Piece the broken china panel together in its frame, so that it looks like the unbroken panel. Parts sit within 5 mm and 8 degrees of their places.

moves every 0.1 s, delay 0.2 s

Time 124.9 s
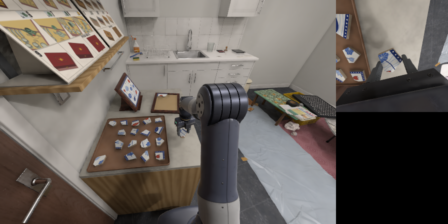C539 R525651378500600500594500535056e535544309

B496471501
B498482500
B500493501
B500497504
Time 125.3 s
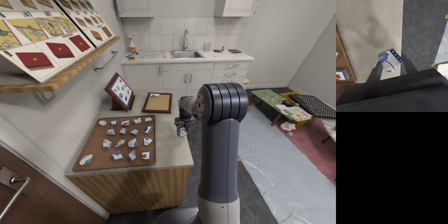C539 R525651378500600500594500535056e532544309

B500494510
B500488517
B500484524
B500480530
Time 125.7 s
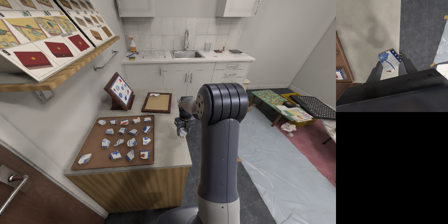C539 R526651378500600500594500535056e533544309

B501476536
B502471543
B502468548
B501465553
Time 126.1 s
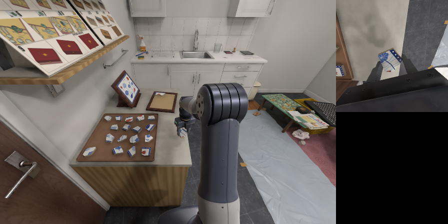C539 R526651378500600500594500535056e533544309

B502461559
B502458563
B503455567
B503452572
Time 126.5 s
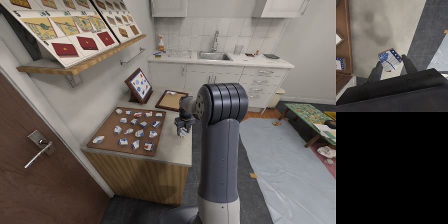C539 R526651378500600500594500535056e533544309

B503451575
B504450576
B504446580
B504446580
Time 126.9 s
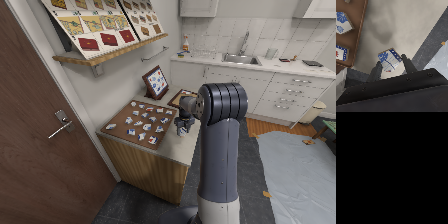C539 R526651378500600500594500535056e533544309

B504445583
B504445583
B504444584
B504445582
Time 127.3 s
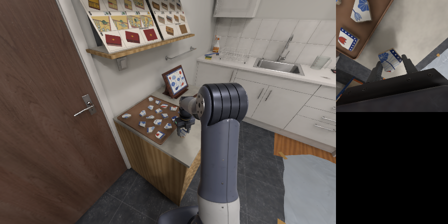C539 R526651378500600500594500535056e533544309

B504446582
B504446581
B504448579
B504450575
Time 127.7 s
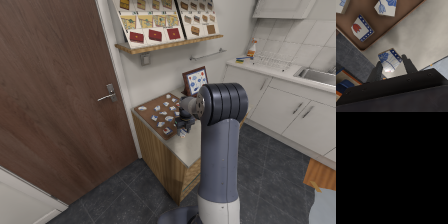C539 R526651378500600500594500535056e533544309

B503452571
B503454569
B503458564
B502461559
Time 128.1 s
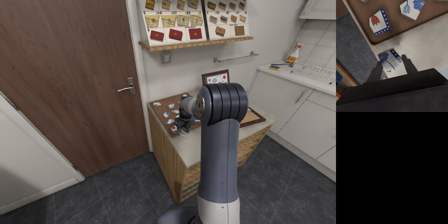C539 R525651378500600500594500535056e533544309

B502464555
B501467550
B501470544
B501474538
